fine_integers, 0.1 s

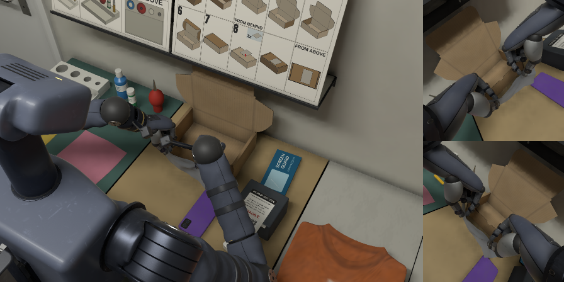R 471 -39 112, -6 17 -98, 95 32 -1, 0, tips 16 42 123, 16 56 124, 6 45 63, -10 43 56, -22 42 51. L 472 67 112, -6 -16 -98, -95 33 0, 0, tips 16 -39 123, 17 -54 125, 6 -45 63, -10 -43 56, -22 -42 51. Base. Camera -189 -482 1135, 56 34 -76, 50 -87 -2
47113,-3883,11220,-17411,-24248,-1513,0,1619,4157,12308,1638,5576,12436,649,4464,6264,-1008,4282,5577,-2178,4184,5093,47181,6687,11231,17388,-24365,1481,0,1550,-3947,12337,1669,-5431,12454,638,-4477,6255,-1009,-4276,5561,-2197,-4192,5072,0,0,0

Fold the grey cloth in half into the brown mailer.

48389,-4744,11300,-17078,-24691,-1376,3,1568,4693,12076,1732,4985,12223,645,4440,6329,-1021,4307,5541,-2112,4098,5174,48406,5796,11411,17151,-24717,1348,0,1575,-4613,12122,1687,-4814,12236,633,-4484,6303,-1055,-4229,5596,-2161,-4191,5076,6,0,-3
